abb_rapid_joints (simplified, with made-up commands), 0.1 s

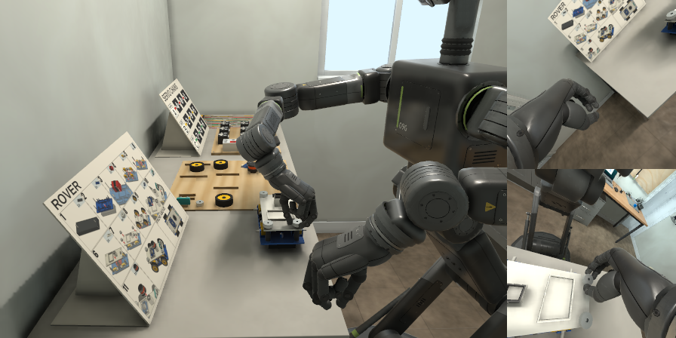R joints 82 13 -93 79 119 -81 -89, 374 32 84, 1 -1 -100, -87 49 -1, 16, tips 14 30 124, 23 62 125, 6 60 125, -10 40 61, -21 40 55. L joints 115 85 -120 111 90 -48 0, 429 382 151, 0 0 -100, -91 42 0, 5, tips 15 -37 124, 24 -56 125, 6 -57 125, -10 -40 66, -22 -39 60. Torso joints 337. Base. Camera 641 809 551, -18 -91 -38, -98 20 0
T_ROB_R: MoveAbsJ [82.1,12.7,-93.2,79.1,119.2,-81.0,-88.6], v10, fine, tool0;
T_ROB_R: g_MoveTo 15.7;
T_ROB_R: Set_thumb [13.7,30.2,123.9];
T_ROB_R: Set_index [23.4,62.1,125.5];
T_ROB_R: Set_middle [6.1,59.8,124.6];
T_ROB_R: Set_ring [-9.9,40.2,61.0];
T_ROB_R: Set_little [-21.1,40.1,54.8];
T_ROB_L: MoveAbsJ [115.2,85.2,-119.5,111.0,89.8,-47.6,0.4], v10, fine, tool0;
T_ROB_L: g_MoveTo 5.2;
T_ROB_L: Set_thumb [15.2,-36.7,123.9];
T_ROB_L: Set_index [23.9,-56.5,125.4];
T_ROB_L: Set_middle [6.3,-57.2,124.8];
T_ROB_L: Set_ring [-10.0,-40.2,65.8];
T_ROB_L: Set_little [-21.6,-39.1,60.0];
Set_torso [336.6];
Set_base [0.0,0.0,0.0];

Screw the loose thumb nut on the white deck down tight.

T_ROB_R: MoveAbsJ [82.9,22.8,-95.3,93.3,112.9,-59.4,-58.0], v600, fine, tool0;
T_ROB_R: g_MoveTo 1.3;
T_ROB_R: Set_thumb [17.6,42.8,120.3];
T_ROB_R: Set_index [22.1,54.6,123.4];
T_ROB_R: Set_middle [6.1,55.0,122.7];
T_ROB_R: Set_ring [-9.9,40.8,58.3];
T_ROB_R: Set_little [-21.1,40.7,53.0];
T_ROB_L: MoveAbsJ [115.2,85.2,-119.5,111.0,89.8,-47.5,0.3], v10, fine, tool0;
T_ROB_L: g_MoveTo 5.3;
T_ROB_L: Set_thumb [15.2,-36.0,124.2];
T_ROB_L: Set_index [23.8,-56.0,125.0];
T_ROB_L: Set_middle [5.6,-56.6,125.1];
T_ROB_L: Set_ring [-10.1,-40.0,66.2];
T_ROB_L: Set_little [-21.4,-39.2,60.0];
Set_base [0.0,-0.1,0.0];
